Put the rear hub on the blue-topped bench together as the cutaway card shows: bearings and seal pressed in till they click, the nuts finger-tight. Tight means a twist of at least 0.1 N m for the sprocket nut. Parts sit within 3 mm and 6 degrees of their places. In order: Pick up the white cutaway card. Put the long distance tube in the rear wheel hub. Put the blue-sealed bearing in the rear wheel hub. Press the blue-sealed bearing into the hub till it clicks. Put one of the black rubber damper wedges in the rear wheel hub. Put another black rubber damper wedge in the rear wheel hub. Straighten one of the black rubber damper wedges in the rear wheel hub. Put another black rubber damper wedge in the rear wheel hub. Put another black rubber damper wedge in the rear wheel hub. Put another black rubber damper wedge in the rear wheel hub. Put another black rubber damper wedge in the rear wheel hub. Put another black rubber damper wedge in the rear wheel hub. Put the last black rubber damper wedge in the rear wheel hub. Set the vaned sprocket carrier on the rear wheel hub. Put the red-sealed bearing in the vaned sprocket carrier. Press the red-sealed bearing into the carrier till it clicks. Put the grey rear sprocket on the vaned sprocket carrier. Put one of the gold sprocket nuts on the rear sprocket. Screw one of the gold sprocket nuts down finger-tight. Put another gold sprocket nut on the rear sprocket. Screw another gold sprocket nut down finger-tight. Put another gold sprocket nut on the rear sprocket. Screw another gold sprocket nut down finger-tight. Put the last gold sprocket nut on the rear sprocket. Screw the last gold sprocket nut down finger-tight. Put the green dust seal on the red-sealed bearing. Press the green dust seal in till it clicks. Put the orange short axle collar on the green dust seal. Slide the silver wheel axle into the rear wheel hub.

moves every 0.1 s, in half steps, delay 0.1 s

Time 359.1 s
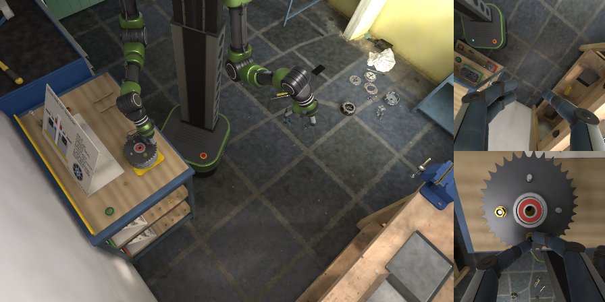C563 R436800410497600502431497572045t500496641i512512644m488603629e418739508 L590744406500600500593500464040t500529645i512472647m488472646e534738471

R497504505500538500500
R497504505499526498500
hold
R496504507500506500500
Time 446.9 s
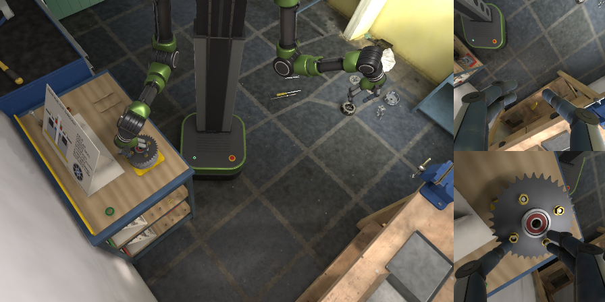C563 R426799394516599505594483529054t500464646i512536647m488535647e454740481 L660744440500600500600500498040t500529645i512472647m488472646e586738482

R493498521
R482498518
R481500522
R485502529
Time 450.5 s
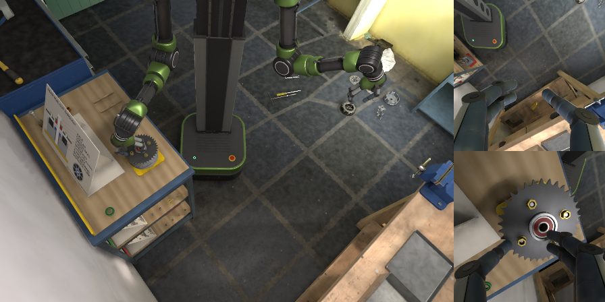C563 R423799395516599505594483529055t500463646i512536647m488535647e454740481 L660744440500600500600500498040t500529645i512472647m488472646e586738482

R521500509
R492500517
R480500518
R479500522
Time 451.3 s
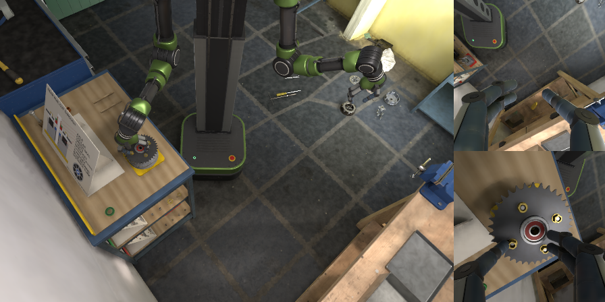C563 R425799399516599505594483529060t500458646i512536647m488535647e456741486 L659744440500600500600500498040t500529645i512472647m488472646e586738482

R500500523t500507499
R479500493t500508499
R468500461t500503500
R496500449t500499500
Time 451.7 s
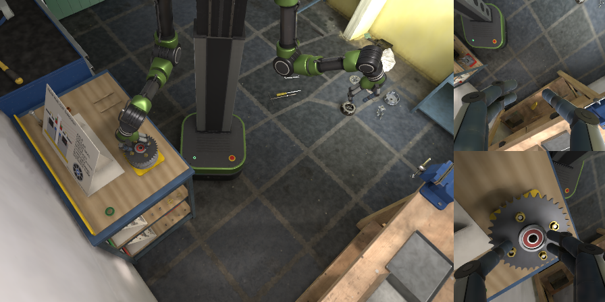C563 R424799401516599505594483529053t500465645i512536647m488535647e456741487 L660744441500600500600500498040t500529645i512472647m488472646e586738482

R534500459
R540500489
R519498509
R493498521
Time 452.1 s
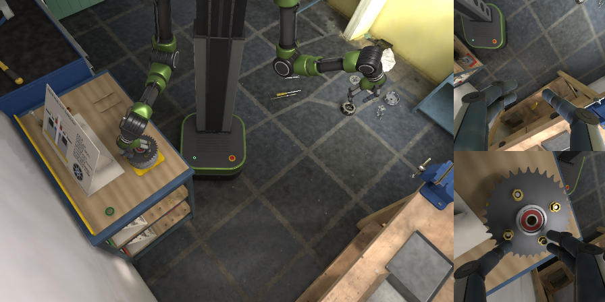C563 R428799394516599505594483529054t500464645i512536647m488535647e455740481 L660744440500600500600500498040t500529645i512472647m488472646e586738482

R480498518
R479500522t500500501
R485500527
R497502532
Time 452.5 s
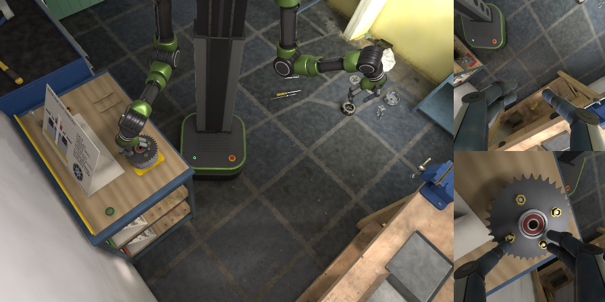C563 R425799396516599504594484530058t500460646i512536647m488535647e455740483 L660744440500600500600500499040t500529645i512472647m488472646e586738482

R507502533
R507500531t500505499
R498500523t500505499
R477500492t500504499
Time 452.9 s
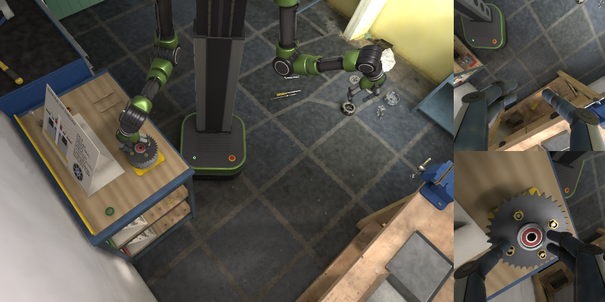C563 R426799402516599505594483529056t500462646i512536647m488535647e456741487 L660744441500600500600500498040t500529645i512472647m488472646e586738482

R468500459t500501500
R496500447t500499500
R535500461
R540498489
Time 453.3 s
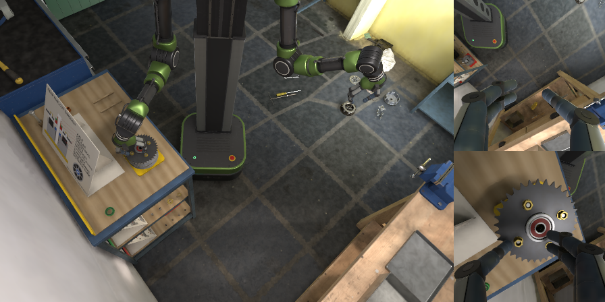C563 R425799394516599505594483529055t500464645i512536647m488535647e454740481 L660744440500600500600500498040t500529645i512472647m488472646e586738482

R520496511
R493498521
R482500518
R481502522
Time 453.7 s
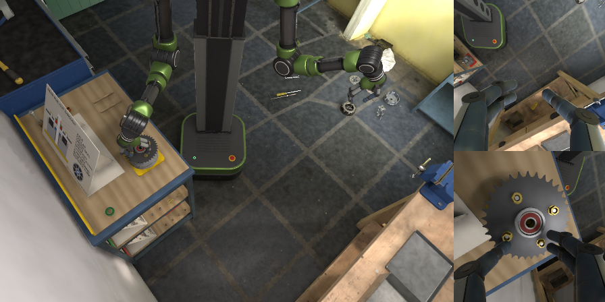C563 R427799395516599504594484530056t500462645i512536647m488535647e455740482 L660744440500600500600500498040t500529645i512472647m488472646e586738482

R487502527t500502500
R499500532
R507500531t500505500
R507500531
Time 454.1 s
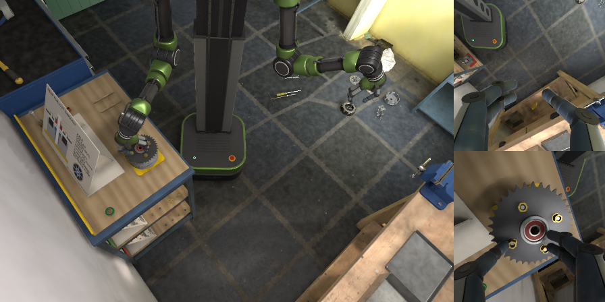C563 R425799399516599505594483530059t500459646i512536647m488535647e456741486 L660744440500600500600500498040t500529645i512472647m488472646e586738482

R498500523t500507500
R479500491
R468500459t500501500
R496500449t500498500
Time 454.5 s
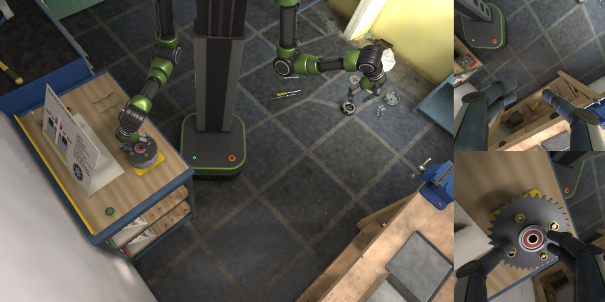C563 R424799401516599505594483529053t500466646i512536647m488535647e456741487 L660744441500600500600500498040t500529645i512472647m488472646e586738482

R534500459
R540498489
R519498509t500499500
R493498521
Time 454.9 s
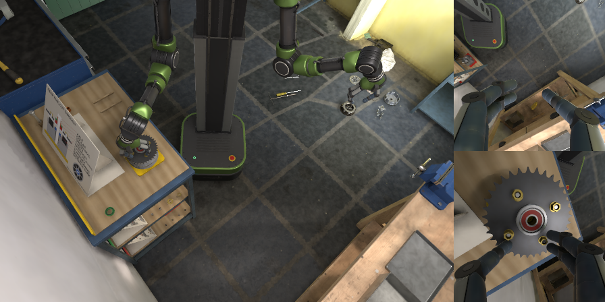C563 R428799394516599505594483529055t500464646i512536647m488535647e455740481 L660744440500600500600500498040t500529645i512472647m488472646e586738482

R481498520
R481500522
R485502529
R498502530t500503500
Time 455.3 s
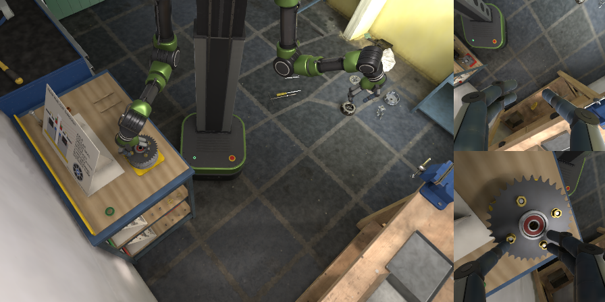C563 R425799397516599504594484530059t500460646i512536647m488535647e455740483 L660744440500600500600500498040t500529645i512472647m488472646e586738482

R509502531t500505500
R508498529t500506500
R498498521
R477500492t500504499
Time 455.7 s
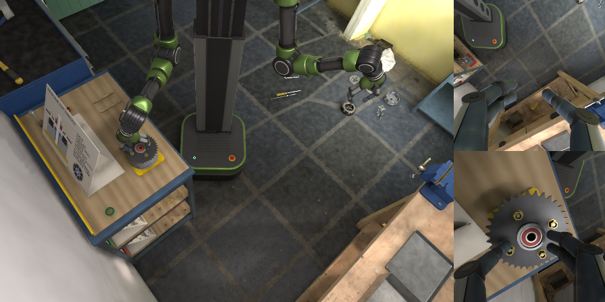C563 R426799402516599505594483529054t500464646i512536647m488535647e456741488 L660744441500600500600500498040t500529645i512472647m488472646e586738482

R466500460t500501500
R496500449t500499500
R535500461t500498500
R540500489
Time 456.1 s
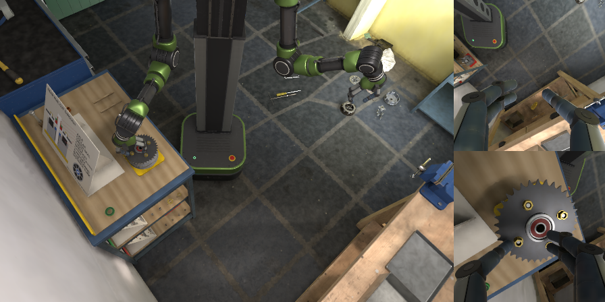C563 R425799395516599505594483529054t500464646i512536647m488535647e454740481 L660744440500600500600500498040t500529645i512472647m488472646e586738482

R519498509
R493498519
R482498518
R481500522
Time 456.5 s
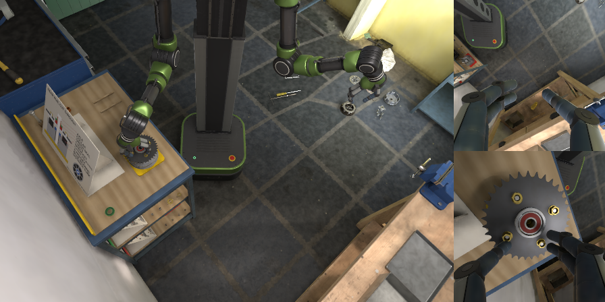C563 R427799395516599504594483530056t500462645i512536647m488535647e455740482 L660744440500600500600500498040t500529645i512472647m488472646e586738482

R485500527
R497500532t500502500
R509500531t500504500
R509500531t500506500
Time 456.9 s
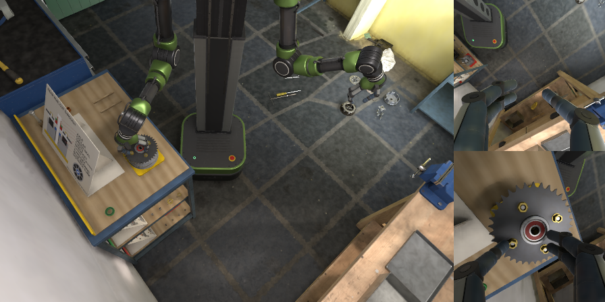C563 R425799399516599505594483530060t500459646i512536647m488535647e455741485 L660744440500600500600500498040t500529645i512472647m488472646e586738482

R500500523t500507500
R479500493t500508500
R463500463t500503500
R466500460t500499500
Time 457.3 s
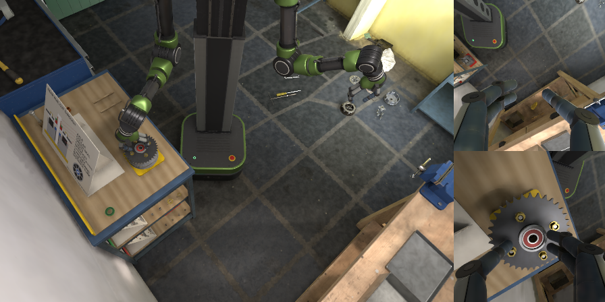C563 R424799401516599505594483529053t500465646i512536647m488535647e456741487 L660744441500600500600500498040t500529645i512472647m488472646e586738482

R479500477
Rt500498500
hold
hold
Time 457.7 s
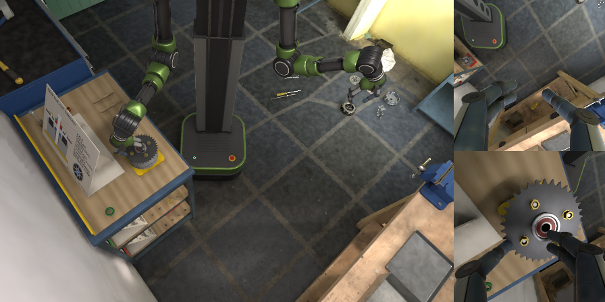C563 R421799396516599505594483529054t500464646i512536647m488535647e454740481 L660744440500600500600500498040t500529645i512472647m488472646e586738482

hold
hold
hold
hold
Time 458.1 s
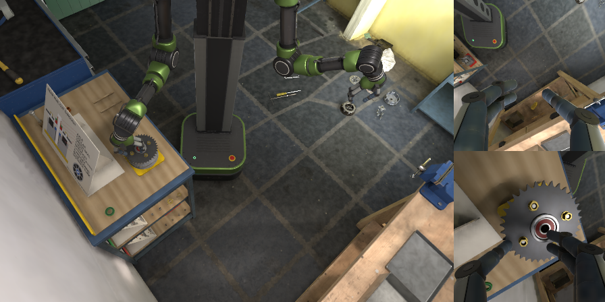C563 R421799396516599505594483529055t500464646i512536647m488535647e454740481 L660744440500600500600500498040t500529645i512472647m488472646e586738482

hold
hold
hold
hold
R531500493
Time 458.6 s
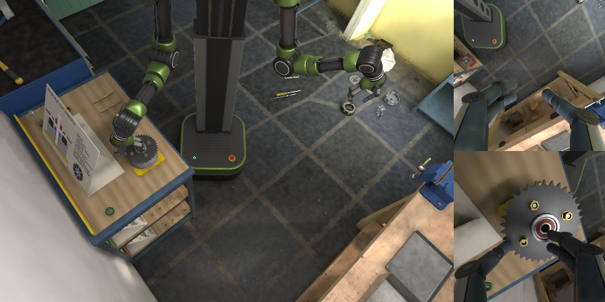C563 R421799396516599505594483529055t500464646i512536647m488535647e454740481 L660744440500600500600500498040t500529645i512472647m488472646e586738482

R556500486
R550500494
R519500509
R492498517
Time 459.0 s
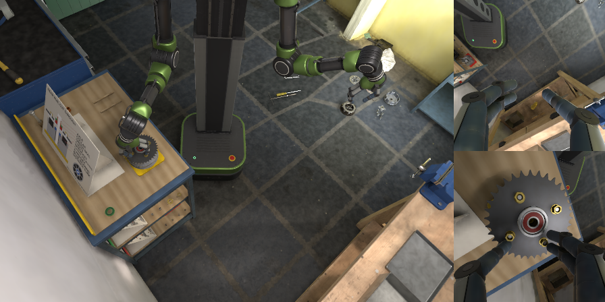C563 R428799394516599505594483529055t500463646i512536647m488535647e455740481 L660744440500600500600500498040t500529645i512472647m488472646e586738482

R480498518
R479500522
R485500529
R497502534t500502499
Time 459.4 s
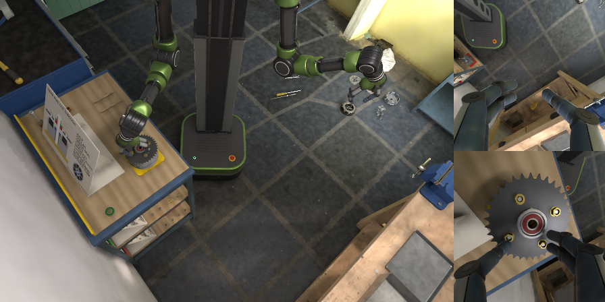C563 R426799396516599504594484530058t500461646i512536647m488535647e455740484 L660744440500600500600500499040t500529645i512472647m488472646e586738482

R509502533
R508500529t500506499
R497498519t500505500
R476498490
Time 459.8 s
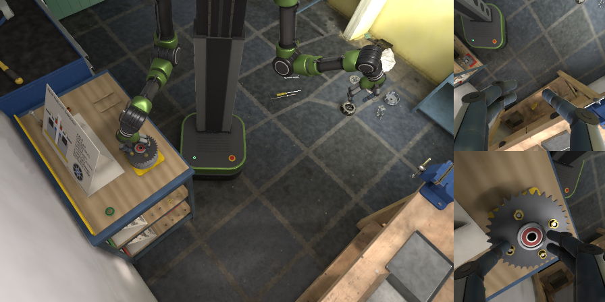C563 R426799401516599505594483529057t500462645i512536647m488535647e456741487 L660744441500600500600500498040t500529645i512472647m488472646e586738482

R466500460t500500501
R496500449
R535500461t500498500
R540498489
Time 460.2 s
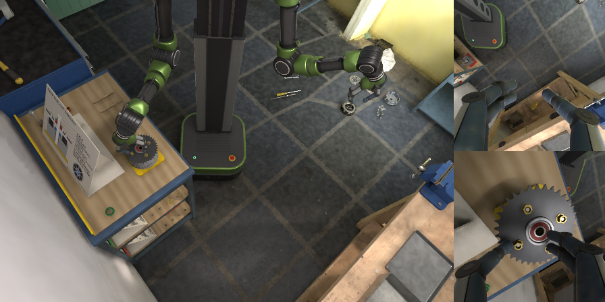C563 R424799396516599505594483529054t500464646i512536647m488535647e454740481 L660744440500600500600500498040t500529645i512472647m488472646e586738482

R520498511
R493498521
R483500519
R481500522t500503500
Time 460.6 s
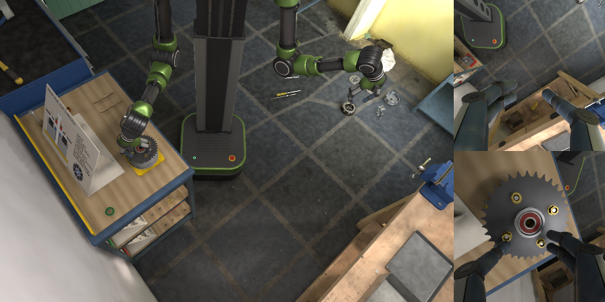C563 R427799395516599504594484530057t500461646i512536647m488535647e455740483 L660744440500600500600500499040t500529645i512472647m488472646e586738482

R485502529
R499502532t500504500
R509502531t500506500
R508498529
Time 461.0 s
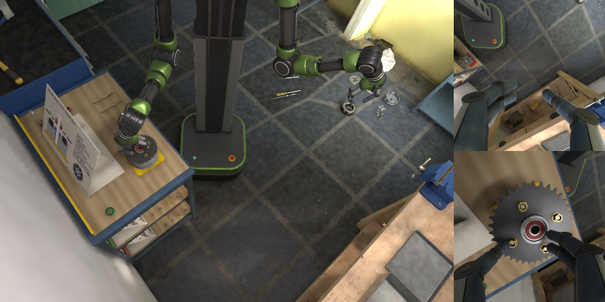C563 R425799399516599505594483530058t500460646i512536647m488535647e456741486 L660744440500600500600500498040t500529645i512472647m488472646e586738482

R498498521t500505499
R477500492
R466500460t500499500
R494500450
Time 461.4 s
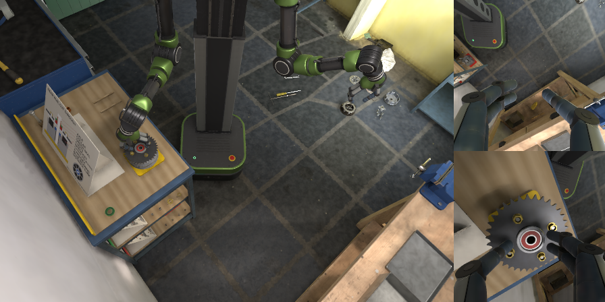C563 R425799402516599505594483529052t500466645i512536647m488535647e456741487 L660744441500600500600500498040t500529645i512472647m488472646e586738482

R535500461
R540500489t500498500
R519498509
R493498519
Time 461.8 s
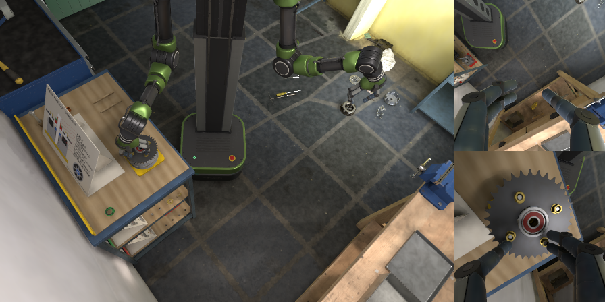C563 R428799394516599505594483529055t500463645i512536647m488535647e455740482 L660744440500600500600500498040t500529645i512472647m488472646e586738482

R482498518
R481500522t500502500
R485500529
R497502532
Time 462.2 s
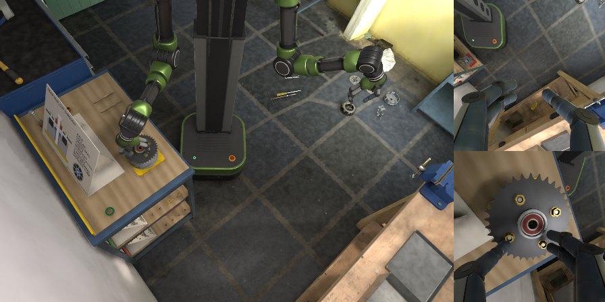C563 R426799396516599504594483530058t500461646i512536647m488535647e455740483 L660744440500600500600500499040t500529645i512472647m488472646e586738482

R509500531t500505500
R508500529t500506500
R498500521
R477500492t500504500
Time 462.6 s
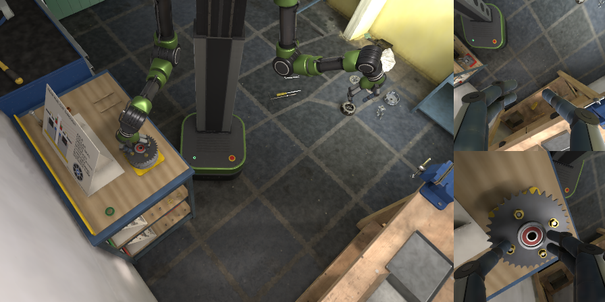C563 R426799401516599505594483529056t500462646i512536647m488535647e456741487 L660744441500600500600500498040t500529645i512472647m488472646e586738482

R466498462t500500499
R496498449t500498500
R535500461
R540500489
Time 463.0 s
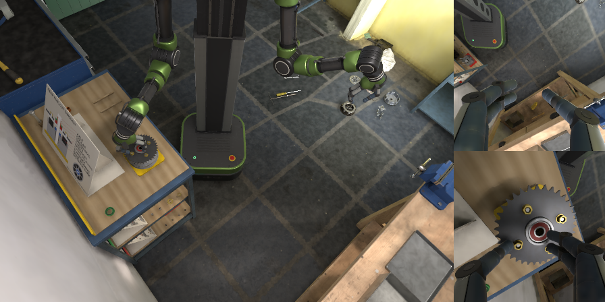C563 R423799397516599505594483529054t500465645i512536647m488535647e454740482 L660744440500600500600500498040t500529645i512472647m488472646e586738482

R519498509
R493498521
R483498519
R481500522
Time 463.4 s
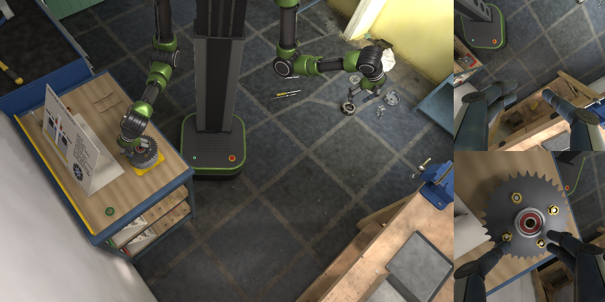C563 R427799395516599504594484530057t500461646i512536647m488535647e455740483 L660744440500600500600500498040t500529645i512472647m488472646e586738482

R487502529t500503499
R499502532t500504499
R509502531t500506499
R508500527t500507500
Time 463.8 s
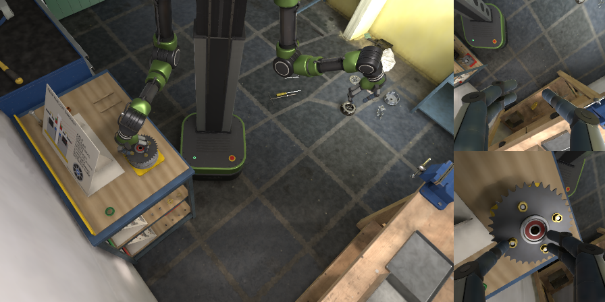C563 R425799399516599505594483530059t500459645i512536647m488535647e455741485 L660744440500600500600500498040t500529645i512472647m488472646e586738482

R498500521
R477500492t500505500
R466498462t500499500
R496498449
